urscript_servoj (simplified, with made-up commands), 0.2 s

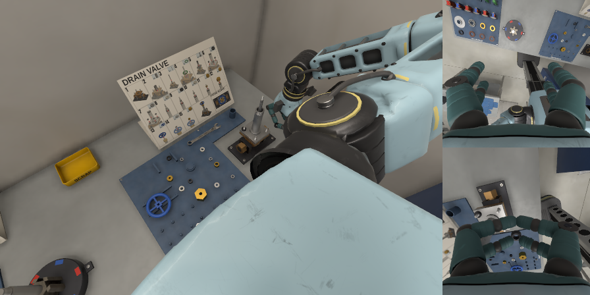R joints 57 122 -97 120 -92 51 21, 201 -523 182, 0 0 -100, -91 40 0, 0, tips 19 -6 109, 19 7 109, -19 12 110, -19 -12 109. L joints 157 42 -120 86 -44 112 -50, 393 240 641, 0 0 -100, 0 -100 0, 100, tips 19 58 131, 19 -58 131, -19 -58 131, -19 58 131. Torso joints 899. Base. Head -52 58. Camera 94 -56 727, 33 -42 -85, -79 -61 0
right: servoj([0.9950, 2.1343, -1.6882, 2.0937, -1.6020, 0.8933, 0.3675])
right: rq_move(255)
right: set_thumb([0.019, -0.006, 0.109])
right: set_index([0.019, 0.007, 0.109])
right: set_middle([-0.019, 0.012, 0.110])
right: set_ring([-0.019, -0.012, 0.109])
left: servoj([2.7382, 0.7284, -2.1010, 1.4940, -0.7762, 1.9629, -0.8762])
left: rq_move(27)
left: set_thumb([0.019, 0.058, 0.131])
left: set_index([0.019, -0.058, 0.131])
left: set_middle([-0.019, -0.058, 0.131])
left: set_ring([-0.019, 0.058, 0.131])
set_torso([0.899])
set_base([0.000, 0.000, 0.0000])
set_head([-0.9103, 1.0098])

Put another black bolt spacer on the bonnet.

right: servoj([1.0134, 2.0206, -1.6918, 1.9462, -1.5681, 0.8988, 0.3813])
right: set_thumb([0.019, -0.005, 0.108])
right: set_index([0.019, 0.005, 0.107])
right: set_middle([-0.019, 0.008, 0.108])
right: set_ring([-0.019, -0.009, 0.108])
left: servoj([2.7378, 0.7294, -2.1016, 1.4954, -0.7768, 1.9619, -0.8762])
left: rq_move(28)
